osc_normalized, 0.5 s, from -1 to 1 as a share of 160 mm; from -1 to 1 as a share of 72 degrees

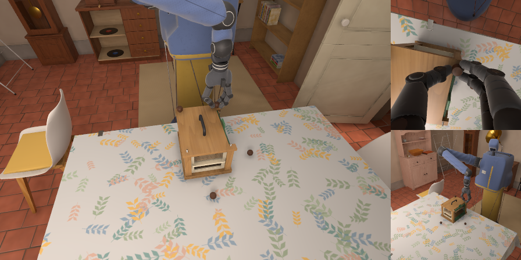R 598 -16 197, 0 0 -100, -17 99 0, 13, tips 0 -19 175, 15 17 177, -15 17 177. Base. Camera 1288 -224 785, -67 11 -73, 16 99 0

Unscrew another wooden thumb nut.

[0.013, 0.008, 0.004, -0.002, 0.002, 0.713, 1.00, 0.000, 0.000, 0.000, 0.000, 0.000, 0.000, 0.000, 0.000, 0.000, 0.000, 0.000, 0.000]
